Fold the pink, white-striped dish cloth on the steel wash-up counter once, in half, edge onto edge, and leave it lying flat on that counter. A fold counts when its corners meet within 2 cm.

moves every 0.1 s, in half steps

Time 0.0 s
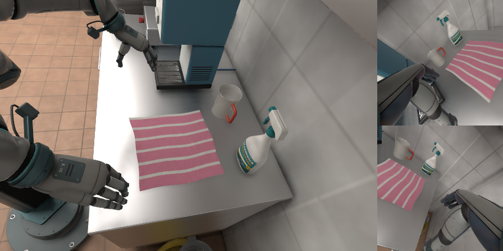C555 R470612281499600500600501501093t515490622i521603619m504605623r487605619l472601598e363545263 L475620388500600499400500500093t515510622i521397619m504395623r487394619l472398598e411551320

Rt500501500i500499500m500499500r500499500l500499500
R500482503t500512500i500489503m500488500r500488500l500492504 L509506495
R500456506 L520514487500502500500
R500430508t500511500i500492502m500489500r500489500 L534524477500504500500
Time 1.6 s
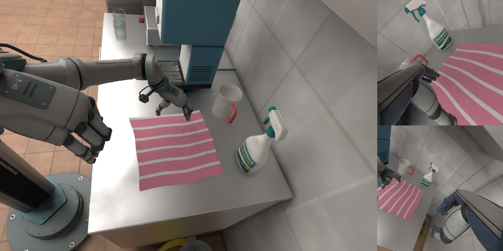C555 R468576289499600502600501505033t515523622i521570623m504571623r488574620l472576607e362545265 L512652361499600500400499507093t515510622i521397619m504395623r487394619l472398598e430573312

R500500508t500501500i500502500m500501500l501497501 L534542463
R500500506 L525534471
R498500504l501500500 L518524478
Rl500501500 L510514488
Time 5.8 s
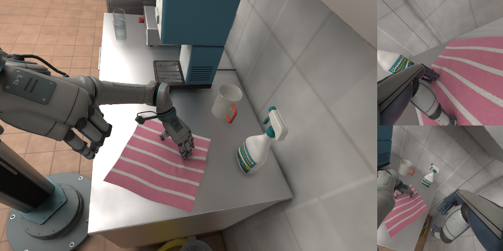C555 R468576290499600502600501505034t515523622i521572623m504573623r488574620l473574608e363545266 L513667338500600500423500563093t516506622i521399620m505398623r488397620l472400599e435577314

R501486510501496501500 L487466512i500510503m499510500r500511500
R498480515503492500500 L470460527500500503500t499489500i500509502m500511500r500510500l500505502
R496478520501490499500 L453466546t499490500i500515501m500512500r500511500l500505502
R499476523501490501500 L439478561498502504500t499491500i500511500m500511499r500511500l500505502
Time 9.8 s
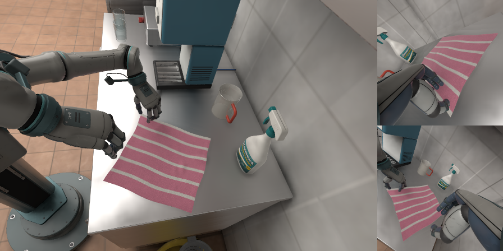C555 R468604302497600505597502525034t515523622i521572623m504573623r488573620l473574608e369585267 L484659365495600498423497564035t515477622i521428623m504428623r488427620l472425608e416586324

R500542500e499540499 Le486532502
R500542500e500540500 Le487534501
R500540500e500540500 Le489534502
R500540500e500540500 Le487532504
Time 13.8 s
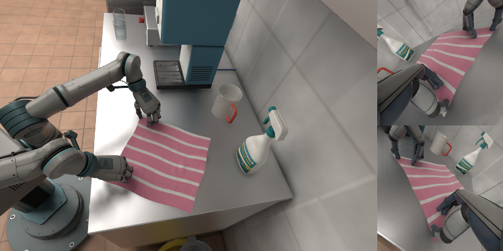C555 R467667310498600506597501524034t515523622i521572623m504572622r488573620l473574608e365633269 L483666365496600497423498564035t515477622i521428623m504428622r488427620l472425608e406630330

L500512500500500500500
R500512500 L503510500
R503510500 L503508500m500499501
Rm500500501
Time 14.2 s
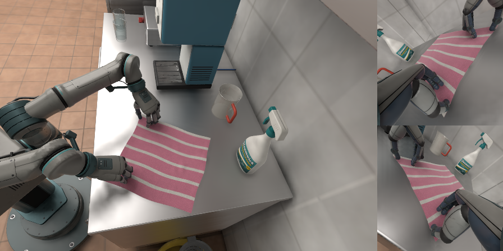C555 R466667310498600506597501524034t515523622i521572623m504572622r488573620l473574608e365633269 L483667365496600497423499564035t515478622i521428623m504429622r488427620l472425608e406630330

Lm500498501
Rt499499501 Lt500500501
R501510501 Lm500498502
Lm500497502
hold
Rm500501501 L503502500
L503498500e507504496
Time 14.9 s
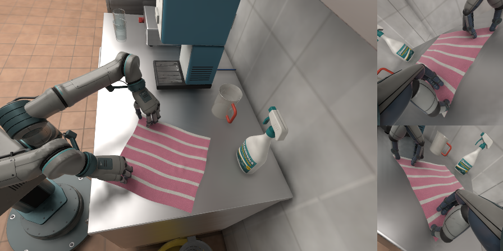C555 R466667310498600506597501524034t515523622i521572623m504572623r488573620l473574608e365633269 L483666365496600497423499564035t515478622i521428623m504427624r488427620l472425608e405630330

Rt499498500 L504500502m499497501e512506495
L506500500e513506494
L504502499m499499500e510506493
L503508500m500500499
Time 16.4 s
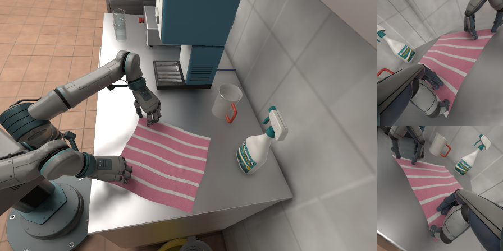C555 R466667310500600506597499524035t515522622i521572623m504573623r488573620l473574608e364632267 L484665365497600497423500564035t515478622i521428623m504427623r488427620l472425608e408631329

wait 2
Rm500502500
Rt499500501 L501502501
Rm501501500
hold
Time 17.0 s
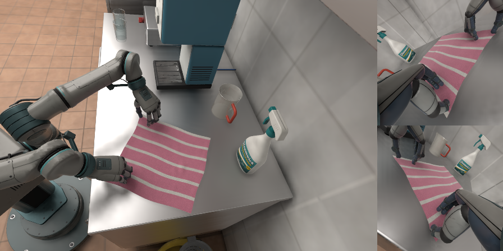C555 R466667310500600506597499524035t515523622i521572623m504574623r488573620l473574608e364632267 L484664365497600496423500564035t515478622i521428623m504427623r488427620l472425608e407631329

Rm500499500 L503504500
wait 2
Rm500499500
hold
L503504500
L503510500
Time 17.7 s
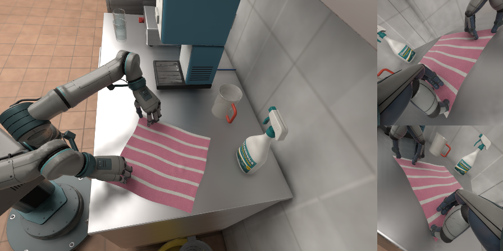C555 R466667310500600507597499524035t515523622i521572623m504573623r488573620l473574608e365632267 L484665365497600496423500564035t515478622i521428623m504427623r488427620l472425608e408631329

R503508500499500501500 L501514501
L500512500
L501510499
L501510499
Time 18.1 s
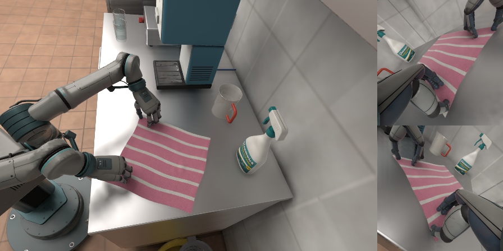C555 R466667310499600506597500523034t515523622i521572623m504573623r488573620l473574608e365633267 L484666365497600496423501564035t515478621i521428623m504427623r488427620l472425608e408631329

Lt500500501
hold
Rt499499500
Lt501500501
Lm499500501
Rt500505500i500495500m500494500r500494500l500496500 Lt501495500i500504500m500504500r500506500l500505500
L503508500m500505500
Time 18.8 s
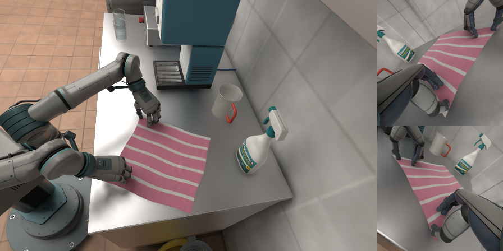C555 R466667310499600506597499523030t515525622i521570623m504570623r488571620l473572608e365633267 L484666365497600497424500564032t515476622i521430623m504429623r488429620l472427608e408631328

Ri500495500m500494500r500494500l500496500 Li500504500m500505500r500507500l500505500
Rt500504500i500495500m500494500r500494500l500495500 L503506503t500496500i500504500m500505500r500507500l500506500
Rt500504500i500495500m500494500r500494500l500494500 Lt500496500i500504500m500505500r500506500l500506500
R501508501500500503500t500504500i500494499m500494499r500494500 Li500504500m500505500r500507500l500506500
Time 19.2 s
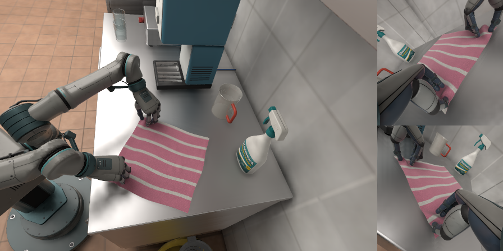C555 R466667310499600506597499524019t515530622i521564623m504565623r488563620l473566608e365633267 L484666365497600496424500565022t515471622i521435623m504434623r488438620l472434608e408631329

Rt500504500i500494499m500494499r500494500l500495500 Lt500496500i500504500m500505500r500507499l500505500
Rt500504500m500494499r500494500l500495500 Lt500496500i500504499m500505500r500506499l500504500
Rt500504500r500494500 L501508501t500496500i500504499m500505500r500506500l500505500
Rt500504500i500497499m500495500r500494500l500495500 Lt500496500i500503499m500505500r500505500l500505500
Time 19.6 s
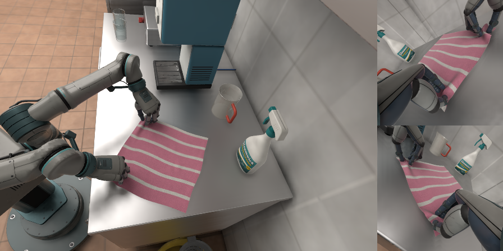C555 R466667311499600506597500524010t516534622i521559622m505560623r488556620l472561608e365633267 L484666365497600496424501565013t515467622i521440622m504439623r488445619l472440608e408631329

Rt499504500i500496499m499495500r500494500l500495500 L503506503t500496500i500501500m500505500r500504500l500505500
Rt499504500m499497500r500494500l500495499 L503506503t500496500i500499500m499505500r500505500l500505499
Rt500504500i500502501m500501500r500494500l500495499 Lt500496500m499505500r500505500l500505499
R501510499499500501500t500505500i500501500 Lt500496500i500500501m499500500l500505499
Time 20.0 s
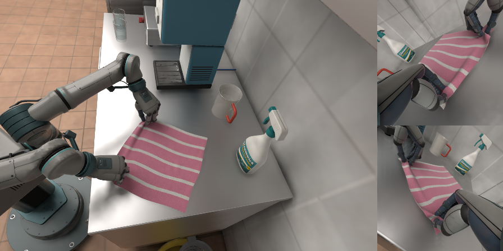C555 R466667311499600507597499524004t515539622i521557622m504559623r487549620l472554607e365633267 L484666365497600496424501565006t515462622i521439622m504443623r487451620l472446607e408631329

Rt500505500i500497499l500499500 Lt500496500l500501500
R501508499t500504500i500498499 Lt500495500l500503499
Rt500504500i500503501 Li500502500
Rt500505500l500496499 Lt499496500i500504499
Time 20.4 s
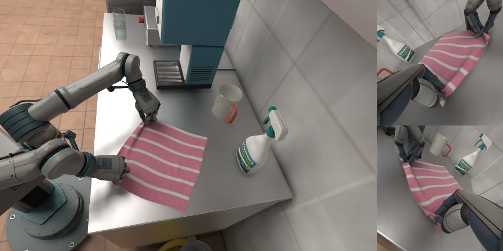C555 R466667311499600506597499524001t515543622i521559622m505560623r488547620l472554607e365633267 L484666365497600496424501565001t516457622i521440622m504442623r488452619l472450606e408631329

L501508501t499496500i500505499
Rt500504500i500498500
Ri500495499 Lt500496500
L504506502t500501500i500505499
Rt500500499
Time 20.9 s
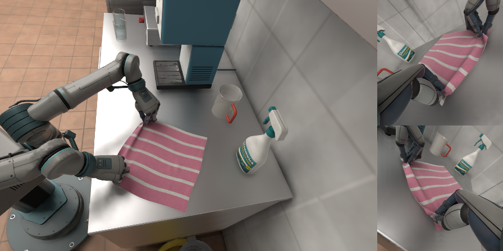C555 R466666311499600506597499524000t515546623i522560622m505561623r488547620l472550606e365633267 L484666365497600496424500564000t515455623i521442622m504441623r488452619l472450606e408631329

Rt500505498i499498500m499498499r500506500l500506501 L504508502
Rt501511495i499495498m500496498 Li499505499
Rt502517493i499492498m500495498 Li499505499
Rt502517492
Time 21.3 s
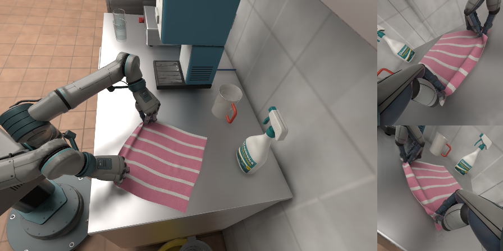C555 R466667311499600506597500524000t515547622i521560622m504560623r488553620l472556607e365633267 L484666365497600496424500564000t515457622i521443622m504442623r488452619l472450606e408631329

Lt500495498i500503499m500502499r500496500l500497501
Lt501490495i500506498m501503498
Lt502485493i499509497m501504498r500497500
hold
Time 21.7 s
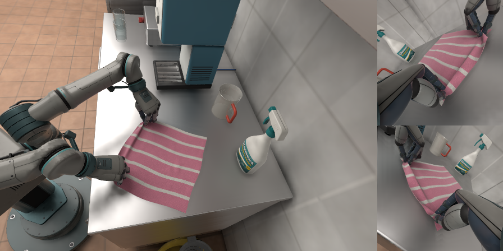C555 R466667311499600506597500524000t515547622i521560622m504559623r487553620l472556607e365633267 L484666365497600496424500564000t515456621i522443622m504443622r488449619l472447607e408631329

hold
hold
R503498503 L501496499
R503488506e508506500 L499486496500500503500
R491478508e503502492 L487478501497500503500m500503499
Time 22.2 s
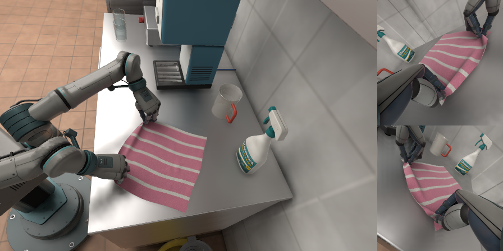C555 R467665311498600506597500524000t515547622i521560622m504559623r487553620l472556607e366633267 L484665364496600496424499564000t515456621i521443622m504443622r488449619l472447607e407631329

R476472509501500501500 L473472506494498500500e487494504
R463470512503500500500 L460468512490496498500e486494499
R454468515504500502500 L456468514486496499500e478490506
R451462515506500500500 L453464516483496499500e480490510
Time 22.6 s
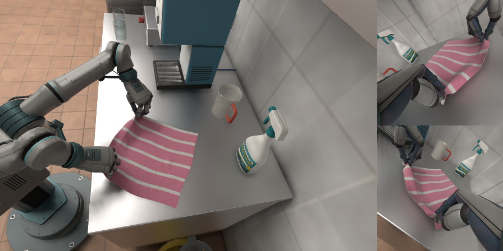C555 R458658314498600508597500524000t515547622i521560622m504559623r487553620l472556607e361630266 L475658367497599487422506562000t515456621i521443622m504444622r488449619l472447607e404629330

R456458514506500500500e475490479 L453458516482494498500e478490515
R466450510506500500500e488496481 L464450514478494496500e476486524
R479442503507500499500 L478444509476494495500
R496438501509498498500 L495442507475494493500
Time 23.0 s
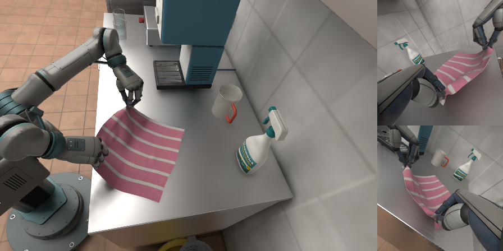C555 R452646316499599513597498523000t515547622i521560622m504559623r487553620l472556607e357629263 L468646369502596471419519556000t515456621i521443622m504444622r488449619l472447607e399627334

R512440495509498495500 L510444502475496490500
R524460491506500492500 L524460494483498491500
R532484490501500489500 L533484489496500490500
R540512488495500483500 L542512483510504491500
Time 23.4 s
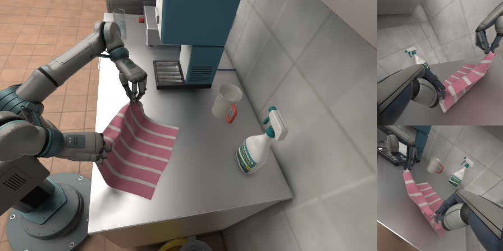C555 R457639314506599516597490524000t515547622i521560622m504559623r487553620l472556607e360630264 L474639367509593464421529554000t515456621i521443622m504444622r488449619l472447607e401626338

R544536486491502478500 L546536482524506491500
R544548486490504477500 L548548481532508490500
R540548488490504477500 L542546481532510490500
R523530493 L525528488522506494500
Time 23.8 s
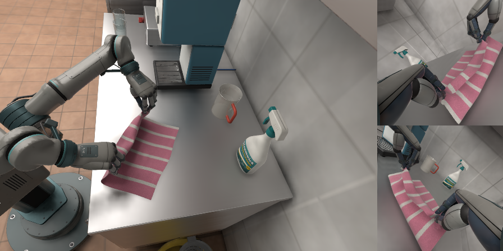C555 R467649311522597508594477523000t515547622i521560622m504559623r487553620l472556607e358629263 L484649364513598483426521564000t515456621i521443622m504444622r488449619l472447607e407630331

R506510497
R499500501499500499500 L499500501
hold
hold
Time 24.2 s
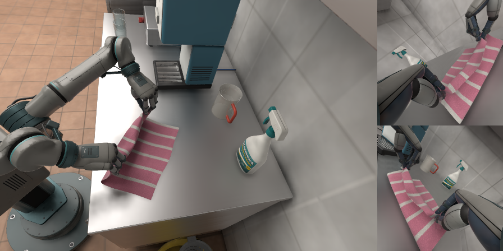C555 R467649311523597508594476523000t515547622i521560622m504559623r487553620l472556607e358629264 L484649364514598485426520564000t515456621i521443622m504444622r488449619l472447607e407631330

hold
L499498499
hold
hold
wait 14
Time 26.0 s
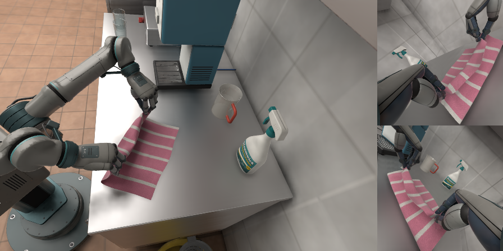C555 R467649311523597508594476523000t515547622i521560622m504559623r487553620l472556607e358629264 L484649364514598485426520564000t515456621i521443622m504444622r488449619l472447607e407631330

R510502493500508500500 L512502495497506497500
R522502488500514500500 L523504490496512493500
R529504487500516500500 L529506490495514491500
R528504486500516500500e521510511 L530506489495514491500
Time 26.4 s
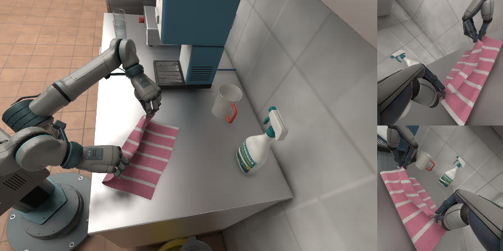C555 R471650309523597506596476515000t515547622i521560622m504559623r487553620l472556607e360630267 L488649362517597481432525569000t515456621i521443622m504444622r488449619l472447607e409630332

R525502486500514500500e521512505 L526506490496512493500
R519502488500510500500e517510504 L519506491497508494500
R510502493499506499500e508504503 L512502495497504497500
hold
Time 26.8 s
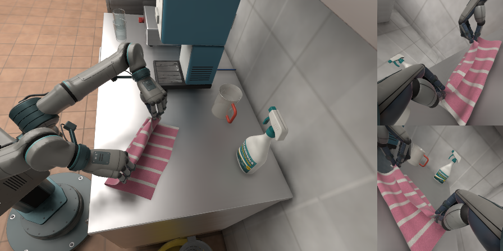C555 R475650307523597504597476508000t515547622i521560622m504559623r487553620l472556607e364632268 L493650360519596478438529573000t515456621i521443622m504444622r488449619l472447607e411631334

hold
hold
hold
hold
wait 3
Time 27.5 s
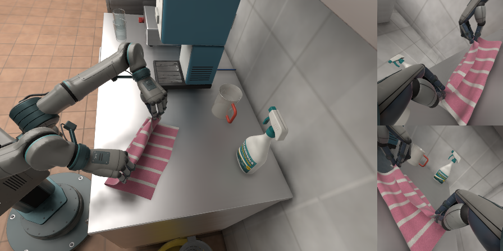C555 R475650307524597504597476508000t515547622i521560622m504559623r487553620l472556607e363632268 L493650360519596478438529573000t515456621i521443622m504444622r488449619l472447607e412631334

R513500496499502496500 L497500500
R522500494499504493500 L497500500500502500500
R520500495499502493500 L499500501
R513500496500502494500e506502495 L499500501500502500500
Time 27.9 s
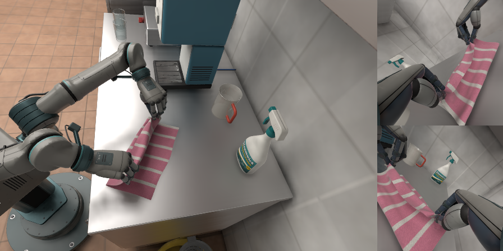C555 R479650306528596503596472506000t515547622i521560622m504559623r487553620l472556607e365632269 L492650360519596477438530573000t515456621i521443622m504444622r488449619l472447607e411630335

hold
hold
hold
hold
hold
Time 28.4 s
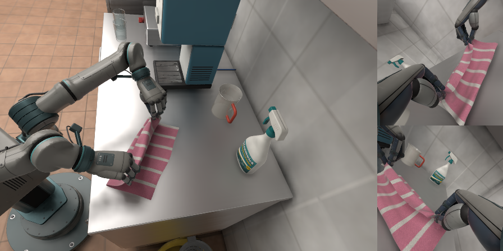C555 R479650306529596503596471506000t515547622i521560622m504559623r487553620l472556607e365633268 L492650360519596477439530573000t515456621i521443622m504444622r488449619l472447607e411630335

hold
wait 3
R498498504499498501500 L494488505500498500500
R495494510498496504500 L485476513501496501500
R491490514500494506500 L478472517503494503500
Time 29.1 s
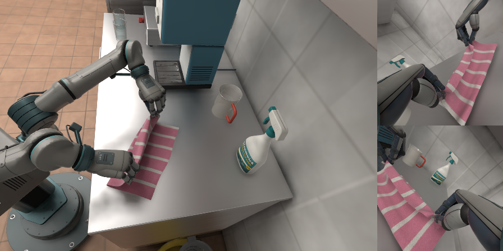C555 R479650307527596503596473507000t515547622i521560622m504559623r487553620l472556607e366633268 L491648361519596478438529573000t515456621i521443622m504444622r488449619l472447607e410630335

R491490514500494508500 L474476519503492503500
R494494511500494506500 L478486515503492503500
R498500507500494500500 L488500508501494501500
R503504503 L501514501499498499500
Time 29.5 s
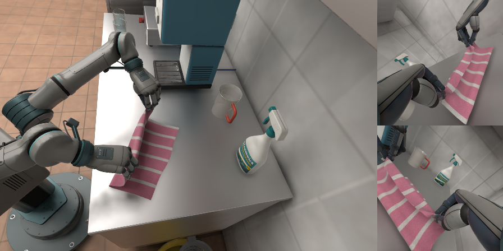C555 R477648309524597503596476512000t515547622i521560622m504559623r487553620l472556607e367634268 L486645365518596481433527570000t515456621i521443622m504444622r488449619l472447607e407629335

R507508499500500497500 L513522496497500497500
R511510498502500496500 L520526495497500497500
R510508496502500496500 L522522494497500497500e519512491
R506506495500500497500 L514512495
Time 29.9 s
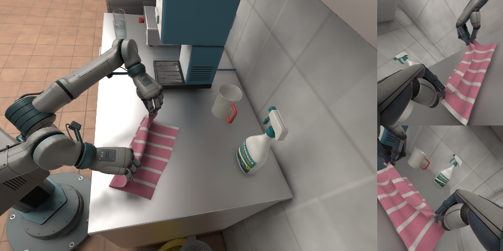C555 R479650309526596504596473512000t515547622i521560622m504559623r487553620l472556607e367634268 L490650364521596479434530569000t515456621i521443622m504444622r488449619l472447607e410630334

hold
hold
hold
hold
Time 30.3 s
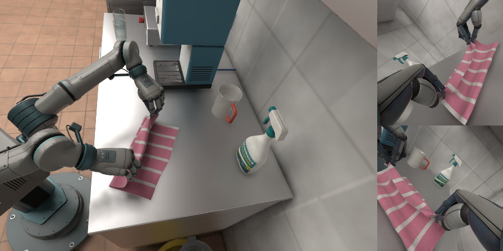C555 R479650308527596504595473512000t515547622i521560622m504559623r487553620l472556607e367634268 L491650363521595479434530569000t515456621i521443622m504444622r488449619l472447607e411631333

R501508499500502500500 L501510499
R503520497 L504520496500502500500
R507532496500504497500 L509532495500504500500
R512538495500506497500 L514540495500506500500
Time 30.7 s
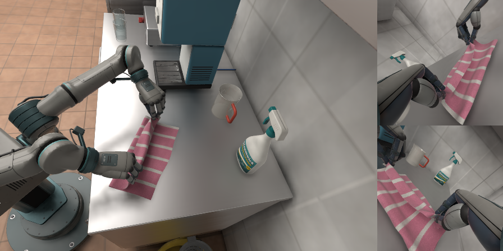C555 R481655308528596503595472510000t515547622i521560622m504559623r487553620l472556607e366634268 L492655363520595478435530570000t515456621i521443622m504444622r488449619l472447607e412631333

R513540496499506499500 L519542494500506500500
R513540496499504499500e506502497 L522540494500506500500
R510534496e506504489 L516532496
R507522496501502499500e508504490 L509522498
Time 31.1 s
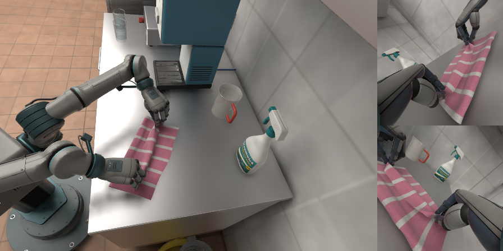C555 R483663307529596502595471507000t515547622i521560622m504559623r487553620l472556607e367634267 L496663362520595477438530572000t515456621i521443622m504444622r488449619l472447607e415633333

R504510499 L503510497
hold
L500500500
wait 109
R504500499500500497500 L507500499
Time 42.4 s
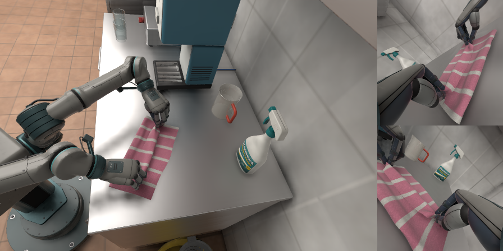C555 R484664307529596502595471507000t515547622i521560622m504559623r487553620l472556607e368634267 L496664361520595477438530572000t515456621i521443622m504444622r488449619l472447607e415633332

R510500496500498494500 L516502496500502500500
R514502495500498492500 L522502494
R516504494502500490500 L523502493
R514502495500500492500 L519502494500502500500
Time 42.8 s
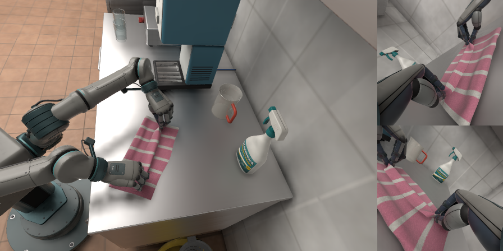C555 R486664306535594503593465507000t515547622i521560622m504559623r487553620l472556607e368634267 L500664360519595477438530573000t515456621i521443622m504444622r488449619l472447607e418634333

R513500496499500493500 L516502496
L510502496
L503502497499500499500
R500500500501500499500
